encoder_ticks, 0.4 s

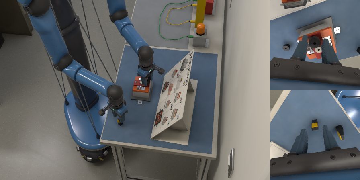R joints -6 1 92 0 -93 -80, 437 -179 75, 0 0 -100, -100 6 0, 38. L joints -23 1 97 0 -99 -157, 418 74 109, 1 0 -100, 1 -100 0, 36. Torso joints 818. Base. Camera 1197 -787 1682, -41 40 -82, 75 65 -6
1981,2055,3098,2047,989,1134,38,1788,2064,3157,2046,926,267,36,818,0,0,2048

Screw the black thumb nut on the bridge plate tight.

1980,2055,3098,2047,989,1134,38,1791,2065,3156,2051,926,873,36,818,0,0,2048
